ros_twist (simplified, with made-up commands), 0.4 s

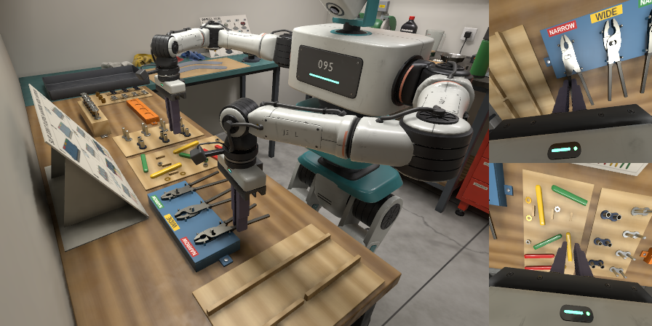R 422 -362 93, 0 0 -100, 0 -100 0, 18. L 473 90 45, 0 0 -100, -13 -99 0, 7. Base. Camera 763 508 521, -50 -69 -53, -81 58 1

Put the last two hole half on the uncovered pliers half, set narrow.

right_twist: {linear: {x: 0.000, y: 0.000, z: 0.000}, angular: {x: 0.00, y: 0.00, z: 0.00}}
right_gripper: {position: 0.018}
left_twist: {linear: {x: 0.004, y: 0.001, z: -0.001}, angular: {x: 0.00, y: 0.00, z: 0.00}}
left_gripper: {position: 0.000}
cmd_vel: {linear: {x: 0.000, y: 0.000}, angular: {z: 0.000}}
